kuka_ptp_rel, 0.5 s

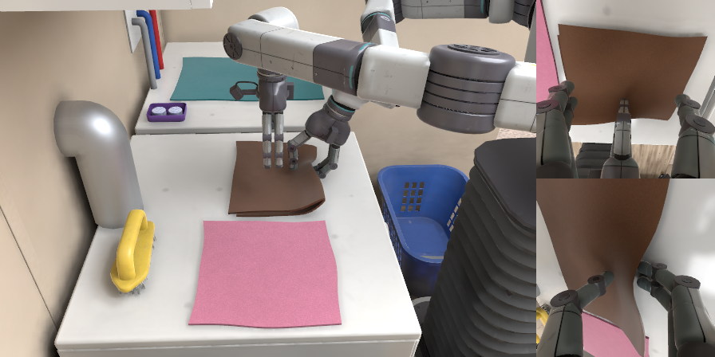R joints 86 41 -98 122 50 -80 -92, 557 -102 28, 40 -1 -92, -92 2 -40, 29, tips 0 -24 146, 12 23 147, -12 23 147. L joints 102 -7 -103 40 -78 85 -45, 629 -105 97, 0 1 -100, -2 -100 -1, 126, tips 0 76 145, 12 -74 147, -12 -73 147. Torso joints 233. Camera 663 720 631, -2 -79 -61, -100 3 0

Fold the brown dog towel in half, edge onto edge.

R: PTP_REL {A1 -0.13, A2 -0.04, A3 -0.09, A4 0.05, A5 -0.19, A6 0.00, A7 0.15}
R: GRIP(20.0)
R: SET_thumb({thumb_x 0.0, thumb_y 4.3, thumb_z 0.4})
R: SET_index({index_x 0.0, index_y -4.4, index_z 0.5})
R: SET_middle({middle_x 0.0, middle_y -4.4, middle_z 0.5})
